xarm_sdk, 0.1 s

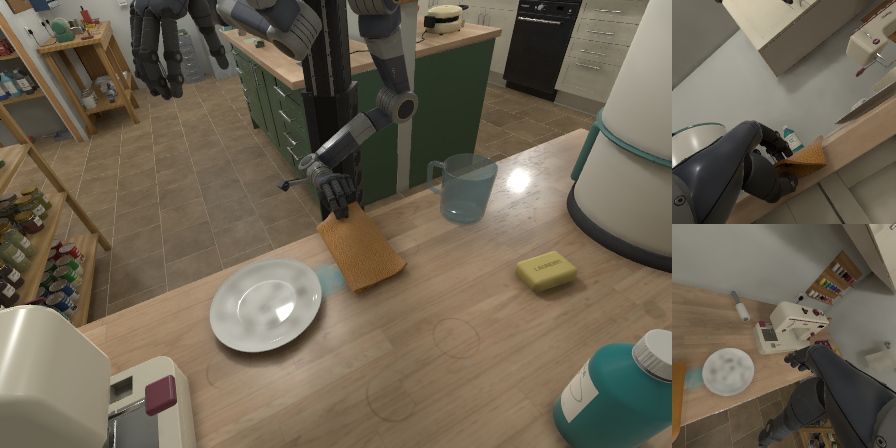R 518 62 366, 0 0 -100, 100 0 0, 96, tips 15 -12 123, 21 106 124, 4 106 125, -13 107 122, -28 104 102. L 373 191 7, 66 58 -47, -36 -31 -88, 23, tips 15 -25 124, 24 -64 126, 6 -62 126, -10 -41 66, -22 -39 59. Camera 917 421 487, -70 -31 -65, -33 94 -10
right.set_servo_cartesian([517.7, 62.1, 365.5, -179.9, 0.1, 90.0])
right.set_gripper_position(850)
right.move_thumb(14.9, -12.0, 123.1)
right.move_index(21.1, 105.6, 124.2)
right.move_middle(3.9, 106.3, 125.3)
right.move_ring(-12.6, 106.7, 121.6)
right.move_little(-28.2, 104.4, 102.2)
left.set_servo_cartesian([373.1, 191.2, 6.9, -118.1, 0.0, -48.9])
left.set_gripper_position(200)
left.move_thumb(15.0, -25.3, 124.4)
left.move_index(23.8, -63.6, 125.7)
left.move_middle(6.3, -62.4, 126.0)
left.move_ring(-9.5, -40.7, 66.3)
left.move_little(-21.6, -39.3, 59.1)

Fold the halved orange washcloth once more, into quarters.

right.set_servo_cartesian([517.5, 62.0, 365.6, -179.9, 0.1, 90.0])
left.set_servo_cartesian([372.6, 190.9, 7.3, -118.2, 0.0, -48.9])
left.set_gripper_position(114)
left.move_thumb(15.0, -30.3, 124.4)
left.move_index(23.8, -57.6, 125.7)
left.move_middle(6.3, -55.9, 125.0)
left.move_ring(-9.5, -40.7, 66.4)
left.move_little(-21.4, -39.3, 59.1)
